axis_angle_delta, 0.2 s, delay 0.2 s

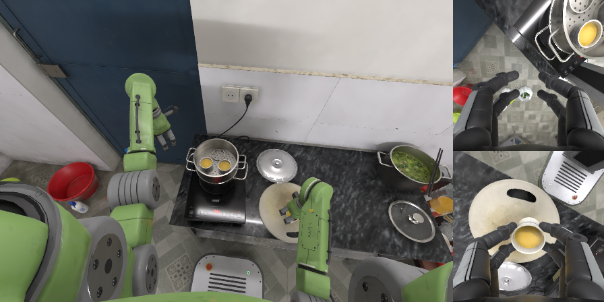R 351 -236 873, 1 0 -100, -44 90 0, 34, tips 19 -26 146, 18 25 146, -18 25 146, -18 -25 146. L 522 307 1061, -5 -6 -100, -69 -72 8, 31, tips 18 24 147, 18 -24 147, -18 -23 146, -18 24 147. Base. Camera 103 9 1669, 56 7 -83, 12 -99 0

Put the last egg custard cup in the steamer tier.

right position: 4.7 2.4 3.9; rotation: 0.09 0.04 -0.99 3.2; gripper: 2.0; thumb: 0.0 1.5 -0.5; index: 0.0 -2.1 -0.7; middle: 0.0 -2.2 -0.8; ring: 0.0 2.2 -0.7
left position: 0.0 0.0 0.0; gripper: 3.1; thumb: 0.0 0.0 0.0; index: 0.0 0.0 0.0; middle: 0.0 0.0 0.0; ring: 0.0 0.0 0.0
base: 0.0 0.0 0.0
